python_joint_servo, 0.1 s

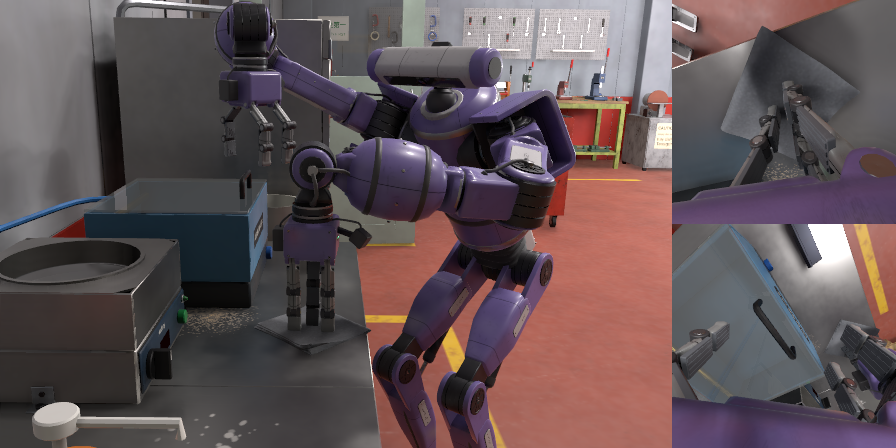R joints 149 63 -89 87 -65 98 -124, 623 -87 241, 0 0 -100, 0 100 0, 128. L joints 105 58 -54 80 81 -99 -6, 704 166 23, 0 0 -100, 76 65 0, 12. Torso joints 283. Camera 1349 853 425, -69 -68 -25, -70 71 1
right.servo_j([2.603, 1.097, -1.555, 1.511, -1.132, 1.706, -2.167])
right.gripper.move(0.128)
left.servo_j([1.835, 1.014, -0.947, 1.390, 1.418, -1.734, -0.108])
left.gripper.move(0.012)
torso.move(0.283)

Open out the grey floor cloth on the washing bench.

right.servo_j([2.602, 1.097, -1.555, 1.510, -1.132, 1.706, -2.168])
left.servo_j([1.827, 1.004, -0.936, 1.410, 1.417, -1.743, 0.065])
